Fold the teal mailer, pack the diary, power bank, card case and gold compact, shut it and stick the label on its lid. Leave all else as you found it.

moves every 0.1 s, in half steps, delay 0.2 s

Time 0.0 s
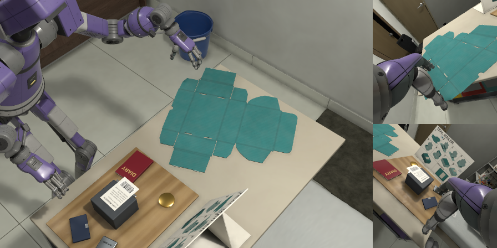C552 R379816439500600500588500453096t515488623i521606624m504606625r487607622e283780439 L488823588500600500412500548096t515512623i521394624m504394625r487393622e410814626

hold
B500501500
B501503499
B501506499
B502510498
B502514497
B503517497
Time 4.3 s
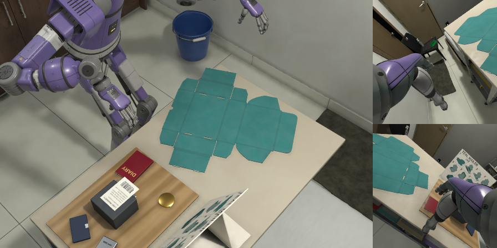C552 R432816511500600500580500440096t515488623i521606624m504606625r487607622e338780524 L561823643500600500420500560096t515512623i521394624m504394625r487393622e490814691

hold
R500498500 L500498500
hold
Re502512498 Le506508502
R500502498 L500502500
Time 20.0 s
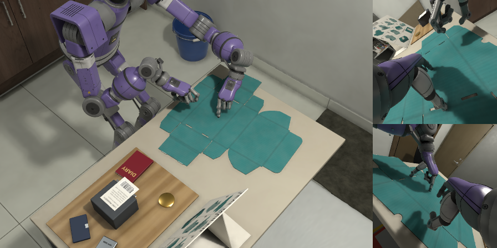C552 R491845551523597491590475465030t516516607i516578608m506544575r490540566e398849555 L529857555500600498550502586072t515514622i514398625m506457574r490460566e508821637

R547508464508500521500e559464461
R543518466507500517500e545466466 Lt497491502i503513503
R540524469505500514500e531470467 Li503513503
R538532471505500512500e524476478
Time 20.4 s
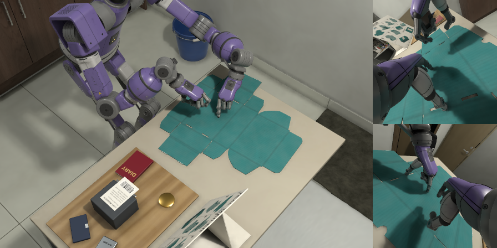C552 R500845544506600498593493465030t516516607i516578608m506544575r490540566e414841545 L529857555500600498550502587071t515514622i515398625m506457574r490460566e508821637

R534538475505500508500
R527542482502500504500
R521540486 Li503513503
R513526491
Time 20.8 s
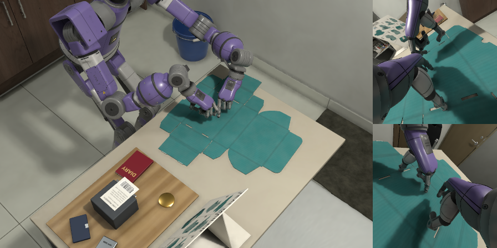C552 R508851539497600502593503465030t516516607i516578608m506544575r490540566e420836541 L529857555500600498550501587071t515513622i515398625m506457574r490460566e508821637

R506510496
R502504498
Li504513503
hold
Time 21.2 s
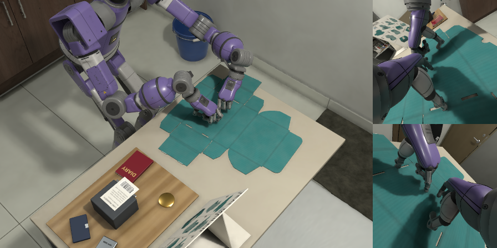C552 R510856537497600502593504465030t516516607i516578608m506544575r490540566e420836541 L529857555500600498550501587071t515513622i515398625m506457574r490460566e508821637

hold
R504502498 Lt496492501
R504504498
R504504498
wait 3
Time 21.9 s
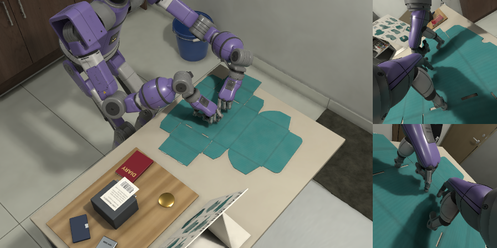C552 R510856537497600502593503465030t516516607i516578608m506544575r490540566e420837541 L529857555500600499549501587071t515512622i515397624m506457574r490460566e508821637

hold
hold
hold
hold
Lt495492501
Li503514503
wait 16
Lt496493501
R491498507500500498500 L497532506t497493501
R456488528497498492500 L495528508
R429484544495498488500 L489524515
R428492550495498490500 L482522522
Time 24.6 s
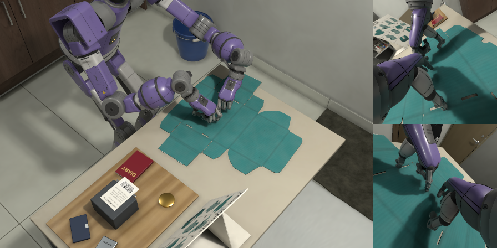C552 R508856538498600501593502465030t516516607i516578608m506544575r490540566e419837541 L529857555500600498549501587071t515512622i515398624m506457574r490460566e508821637

R440502551497498492500 L476522528t500494500
R448508550498500494500 L473524532
R448512550498500496500 L473522534
R448514550500500496500 L473518532
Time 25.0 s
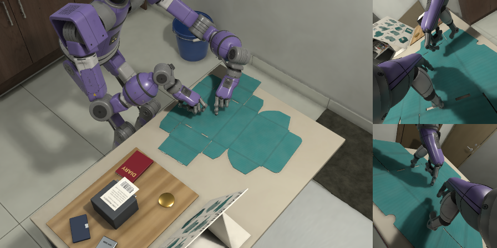C552 R493854550507600498594493466030t516516607i516578608m506544575r490540566e402845546 L526857559500600497550502587063t507507622i515400625m506457574r490460566e507824643

R459512543500500496500 L478512526t505498501
R478506524 L487502517
L495498508t505499501i501509502
L498498504t504501501
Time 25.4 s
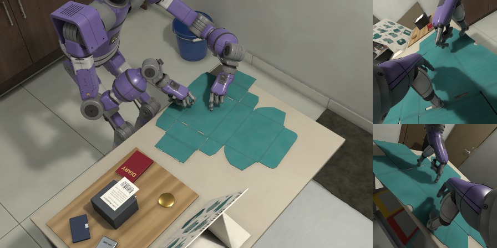C552 R484856559510599497593490466030t516516607i516578608m506544575r490540566e394847550 L522857563500600498550502586061t510506622i517403626m506457574r490460566e506826647

Lt503504501
Li499502500
Li499500500
Lt500501500i499499500
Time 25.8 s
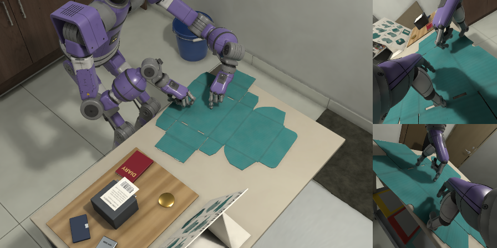C552 R484856559510599497593490466030t516516607i516578608m506544575r490540566e393847550 L521856564500600500551500586061t515508624i517409627m506457574r490460566e506826647

Li499499500
R498502500 Li499498499
Li498497499
Li498496499
R500500502 Li499497499
hold
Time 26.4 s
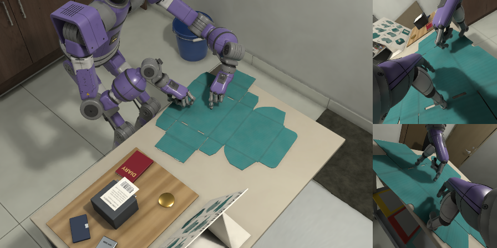C552 R484856559510599497593490466030t516516607i516578608m506544575r490540566e393847550 L521856564500600500551500586064t515510624i515406627m506457574r490460566e506826647

Li500494499
R502490500e503496508 L504490500i500493499e500492496
R504474500498500498500e502488528 L504472498500500498500i501495499e500476496
R502458500e501476542 L504458498e498458496
